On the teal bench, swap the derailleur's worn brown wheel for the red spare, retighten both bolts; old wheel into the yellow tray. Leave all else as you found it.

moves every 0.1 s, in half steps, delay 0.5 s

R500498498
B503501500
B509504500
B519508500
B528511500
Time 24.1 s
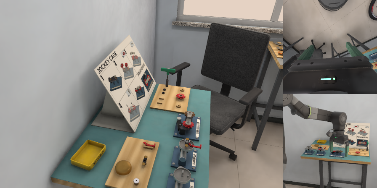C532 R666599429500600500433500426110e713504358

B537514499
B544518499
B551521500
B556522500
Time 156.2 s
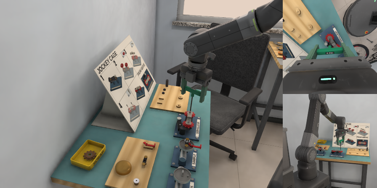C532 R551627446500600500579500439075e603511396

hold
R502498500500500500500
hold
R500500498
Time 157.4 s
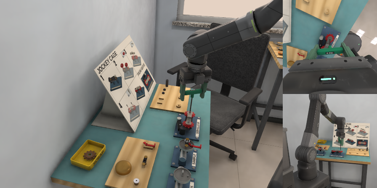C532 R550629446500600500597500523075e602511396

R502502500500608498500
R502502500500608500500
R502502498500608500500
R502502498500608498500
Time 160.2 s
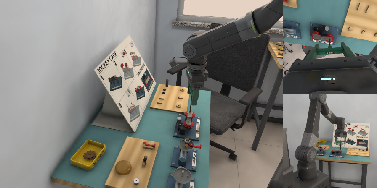C532 R550629446500600499509500600075e601512396

R500498498500394500500
R502498498500394500500
R502498498498394500500
R502500498498394500500
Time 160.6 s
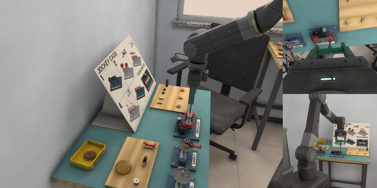C532 R550628446500600500522500598075e602511396

R502500500500392500500
R502498500500392502500
R500498498500394502500
R502498498500394500500
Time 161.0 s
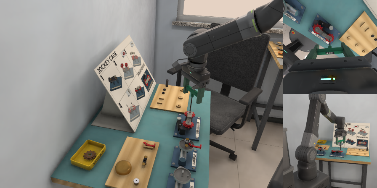C532 R550628446500600501445500584075e602511396

R502498498500392500500
R502498498500392500500
R502498500500394500500
R500498500500394500500
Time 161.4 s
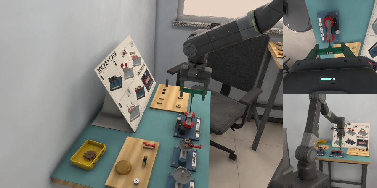C532 R550628446500600500401500517075e602511396

R500500498500392500500
R502500498500392500500
R502498498500394500500
R502498498500394500500
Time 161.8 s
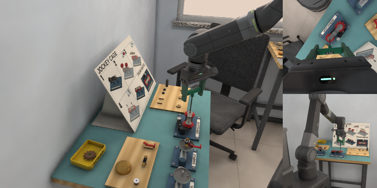C532 R550628446500600500420500440075e602511396

R502498498500392500500
R502498500500392500500
R500498500500394502500
R500498498500394502500
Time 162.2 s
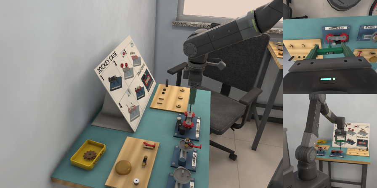C532 R550628446500600500489500401075e602511396

R502498498500392500500
R502498498500392500500
R502500498500400500500
R502498500500438500500
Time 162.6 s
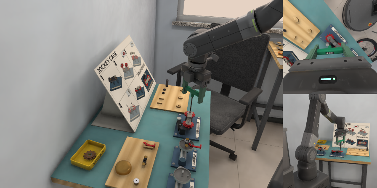C532 R550628446500600500565500424075e602511396

hold
hold
R502500498500500500500
hold
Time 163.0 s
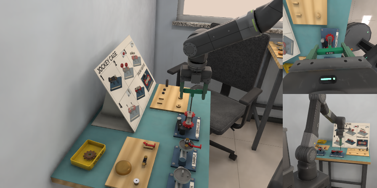C532 R550628446500600500600500496075e602511396

hold
R500506498
R500512498
hold
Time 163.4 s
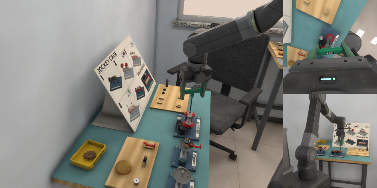C532 R550628446500600500597500523075e602511396

hold
R502502498500542500500
R502502498500586500500
R502502498500602500500
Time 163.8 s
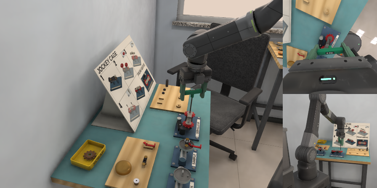C532 R550629446500600500597500523075e602511396

R502502498500602500500
R502502498500602500500
R502502498500604500500
R502502498500604500500
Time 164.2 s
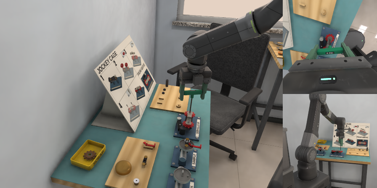C532 R550629446500600500600500502075e601512396

R500502498500602500500
R500502498500602500500
R502502498500604500500
R502502498500604500500
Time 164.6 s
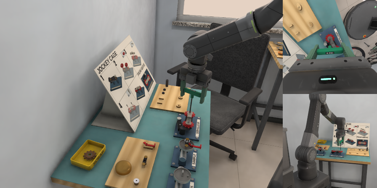C532 R550629446500600500573500431075e602511396

R502502500500604500500
R502502498500602500500
R502502498500602500500
R502502498500604500500
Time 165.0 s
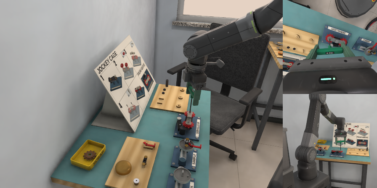C532 R550629446500600500504500400075e602511396

R502502498500604500500
R502502498500602500500
R500502498500602500500
R500502498500604500500
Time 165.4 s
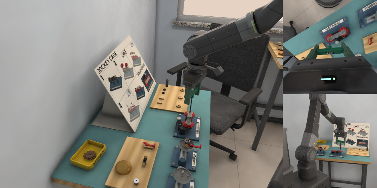C532 R550629446500600500433500426075e601511396

R502502498500604500500
R502502498500604500500
R502500498500596500500
R502494498500560500500
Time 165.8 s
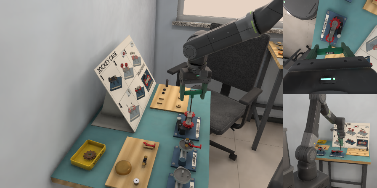C532 R550629446500600500400500494075e601511396

R502490498500514500500
R502488498500460500500
R502492498500418502500
R500498500500402502500
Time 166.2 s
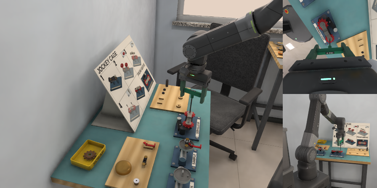C532 R550629446501600500425500566075e601512396

R500500500500400500500
R502500500500400500500
R502498498500398500500
R502498498500398500500
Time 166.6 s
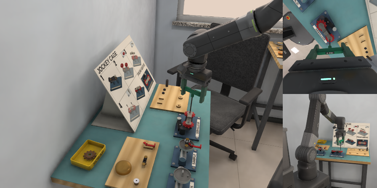C532 R550628446500600500421500562075e602511396

R500498498500398500500
R502498500500398500500
R502498498500398500500
R502498498500400500500
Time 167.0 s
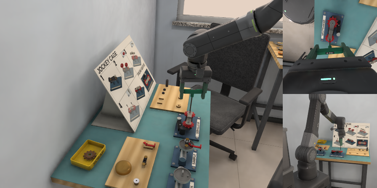C532 R550628446500600500401500490075e602511396

R500498498500400500500
R500500500500398500500
R502500500500398500500
R502498498500398500500
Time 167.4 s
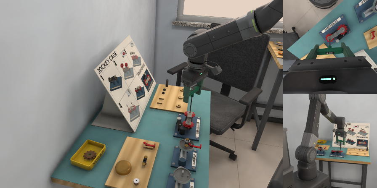C532 R550628446500600500437500423075e602511396

R502498498500398500500
R502498498500398500500
R502498498498398502500
R502498498498398502500
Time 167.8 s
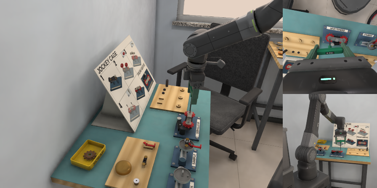C532 R550628446500600500509500400075e602511396

R502498500500400500500
R502498500502400500500
R500500498500406500500
R500498498500440500500
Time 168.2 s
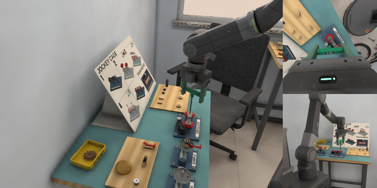C532 R550628446500600500576500435075e602511396

hold
R502498498
hold
R502500498
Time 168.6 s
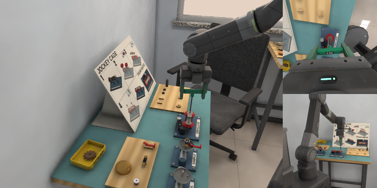C532 R550628446500600500600500506075e602511396

R502506498
R502512498
R502508500500498500500
hold
hold
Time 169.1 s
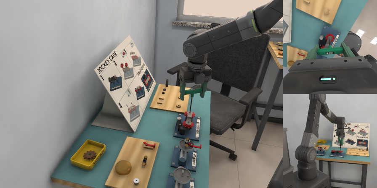C532 R550628446500600500597500523075e602511396

R502502498500544500500
R502502498500588500500
R502502498500602500500
R500502498500602500500
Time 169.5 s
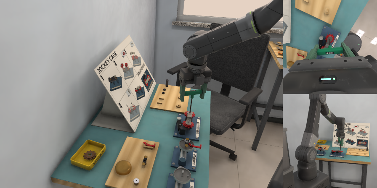C532 R550629446500600500597500524075e601512396

R500502498500602500500
R502502498500602500500
R502502498500604500500
R502502498500604500500
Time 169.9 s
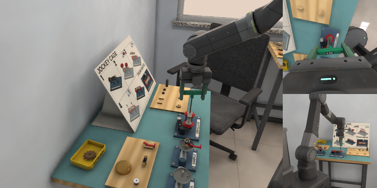C532 R550629446500600500600500492075e601512396

R502502498500602500500
R502502498500602500500
R500502498500604500500
R500502498500604500500
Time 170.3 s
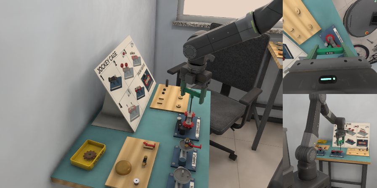C532 R550629446500600500566500425075e601511396

R502502498500602500500
R502502498500602502500
R502502498500604502500
R500502498500604500500
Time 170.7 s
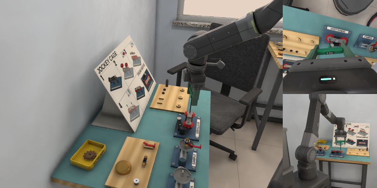C532 R550629446500600500494500400075e602511396

R500502498500604500500
R502502498500602500500
R502502498500602502500
R502502498500604502500
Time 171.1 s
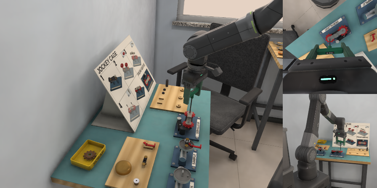C532 R550629446500600501426500433075e601511396

R500502498500604500500
R500500498500596500500
R502494498500560500500
R502490498500514502500
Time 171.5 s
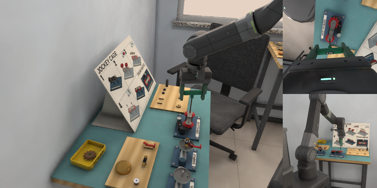C532 R550629446500600501400500504075e601512396

R502490498500460500500
R500494500500418500500
R500498500500402500500
R502498500498400500500
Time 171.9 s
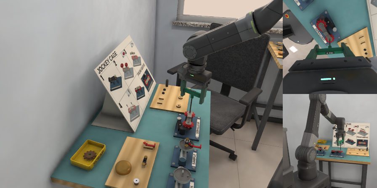C532 R550629446501600500431500572075e601512396

R502498498498398500500
R502498498500398500500
R502498498500398502500
R500498498500400502500
